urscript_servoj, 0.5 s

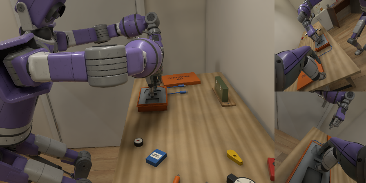R joints 132 46 -107 107 105 -40 -16, 502 -53 47, -4 6 -100, 35 94 4, 29, tips 15 24 124, 24 68 125, 6 68 125, -10 40 66. L joints 116 40 -71 65 114 -90 -73, 584 190 92, 0 0 -100, 15 99 0, 22, tips 16 -21 125, 15 -72 126, 7 -43 74, -10 -40 66. Torso joints 305. Base. Camera 307 -918 451, 14 90 -41, 97 -20 -11
servoj([2.3055, 0.8012, -1.8606, 1.8702, 1.8396, -0.6987, -0.2718]) # right
rq_move(177) # right
set_thumb([0.015, 0.024, 0.124]) # right
set_index([0.024, 0.068, 0.125]) # right
set_middle([0.006, 0.068, 0.125]) # right
set_ring([-0.010, 0.040, 0.066]) # right
servoj([2.0242, 0.7033, -1.2337, 1.1290, 1.9927, -1.5672, -1.2802]) # left
rq_move(198) # left
set_thumb([0.016, -0.021, 0.125]) # left
set_index([0.015, -0.072, 0.126]) # left
set_middle([0.007, -0.043, 0.074]) # left
set_ring([-0.010, -0.040, 0.066]) # left
set_torso([0.305])
set_base([0.000, 0.000, 0.0000])

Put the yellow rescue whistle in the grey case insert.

servoj([2.3566, 0.8195, -1.8669, 1.8783, 1.8854, -0.7205, -0.2850]) # right
rq_move(179) # right
set_thumb([0.015, 0.025, 0.124]) # right
set_index([0.024, 0.069, 0.125]) # right
set_middle([0.007, 0.068, 0.125]) # right
servoj([2.0226, 0.7042, -1.2271, 1.1325, 1.9892, -1.5698, -1.2769]) # left
set_thumb([0.015, -0.021, 0.125]) # left
set_index([0.015, -0.071, 0.126]) # left
